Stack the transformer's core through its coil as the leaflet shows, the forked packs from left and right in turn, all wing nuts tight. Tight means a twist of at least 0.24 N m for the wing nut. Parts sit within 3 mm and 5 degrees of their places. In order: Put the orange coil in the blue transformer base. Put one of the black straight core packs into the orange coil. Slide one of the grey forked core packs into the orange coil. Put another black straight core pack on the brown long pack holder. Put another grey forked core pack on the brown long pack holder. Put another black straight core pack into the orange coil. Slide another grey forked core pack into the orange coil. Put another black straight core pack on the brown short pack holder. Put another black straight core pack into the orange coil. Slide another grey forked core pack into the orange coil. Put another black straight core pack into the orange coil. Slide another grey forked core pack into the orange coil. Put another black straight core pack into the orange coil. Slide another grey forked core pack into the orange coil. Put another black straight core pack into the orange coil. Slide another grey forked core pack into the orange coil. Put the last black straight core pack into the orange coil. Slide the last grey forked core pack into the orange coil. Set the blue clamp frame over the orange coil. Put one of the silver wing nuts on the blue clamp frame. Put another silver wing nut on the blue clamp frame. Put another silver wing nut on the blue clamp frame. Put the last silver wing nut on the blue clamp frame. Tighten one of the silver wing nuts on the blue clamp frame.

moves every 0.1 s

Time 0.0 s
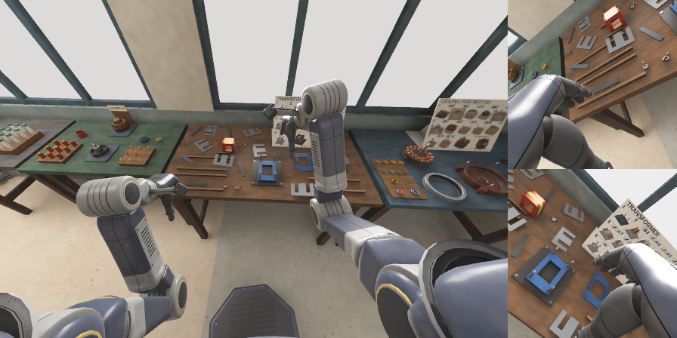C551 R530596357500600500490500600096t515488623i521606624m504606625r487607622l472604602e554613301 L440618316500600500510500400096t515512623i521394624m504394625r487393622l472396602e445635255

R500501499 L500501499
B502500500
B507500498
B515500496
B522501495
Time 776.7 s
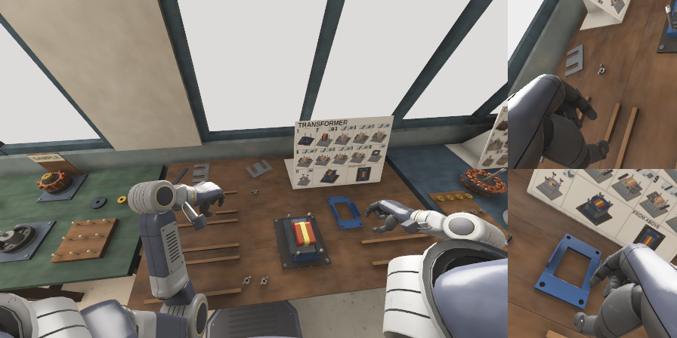C550 R603643315482598499492499600024t515520624i515574625m506543574r490541566l479539559e603600214 L465629320500600500441500419017t515476624i515431625m507457574r490460566l479461559e458635251

L465502503500484500500
L464502502500484500500
L464502502500485500500e502499505
L465501502500485500500e504498507
L465501503500484501500e503498508
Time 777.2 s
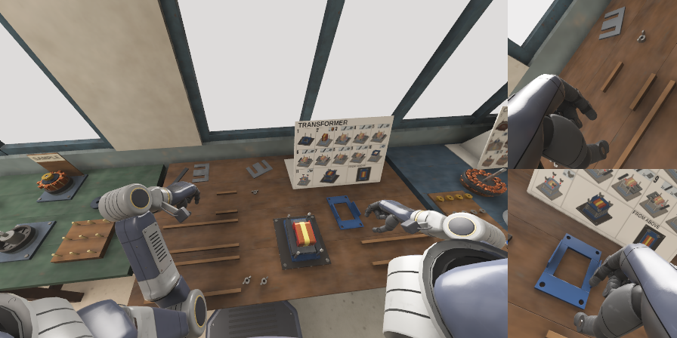C550 R603643315482598499492499600024t515520624i515574625m506543574r490541566l479539559e603600214 L446630322500600500468500405017t515476624i515431625m507457574r490460566l479461559e458634252

L465502503500484501500e501499508
L465503503501484500500e501499510
L465503503501484500500e502498511
L465504502500484501500
L465503502500484501500
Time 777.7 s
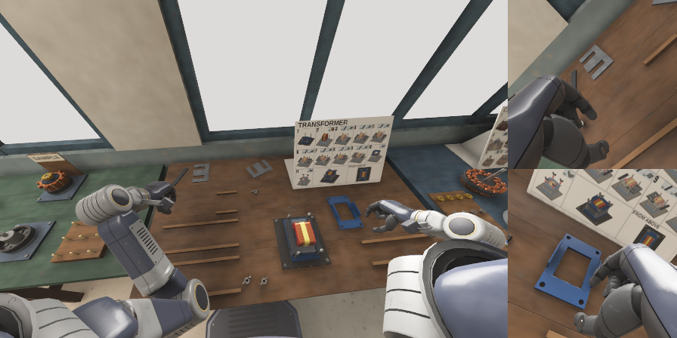C550 R603643315482598499492499600024t515520624i515574625m506543574r490541566l479539559e603600214 L427631324500600500498500400017t515476624i515431625m507457574r490460566l479461559e458634257

L466502502500484500500
L468502502500486500500
L472502502500488500500
L479501502500490501500
L485501501500493501500
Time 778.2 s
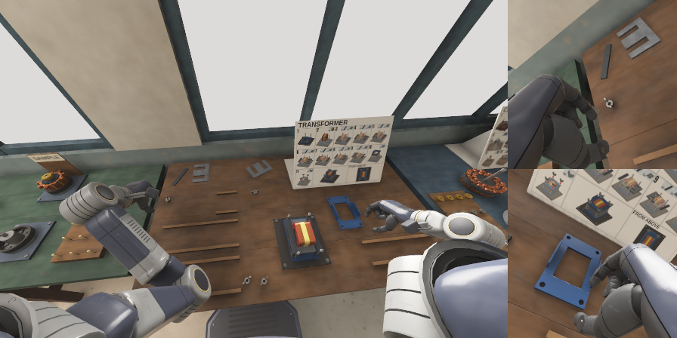C550 R603643315482598499492499600024t515520624i515574625m506543574r490541566l479539559e603600213 L412631326500600499523499403017t515476624i515431625m507457574r490460566l479461559e458632264

hold
L498501499
hold
hold
R492496499500503498500e494506499
R484490498500507496500e487514498
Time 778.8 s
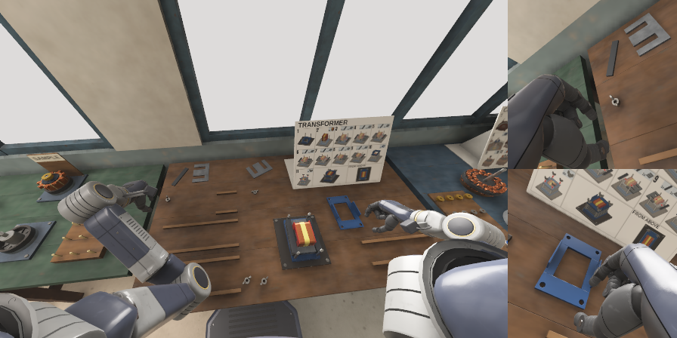C550 R602642315483599499494500600024t515520624i515574625m506543574r490541566l479539559e602601213 L410631326499600499526500403017t515476624i515431625m507457574r490460566l479461559e458631265

R477486498499509495500e483520501
R473484499499511494500e487518504
R471483500499512493500e495511506
R470483499499512493500
R471484499499512493500
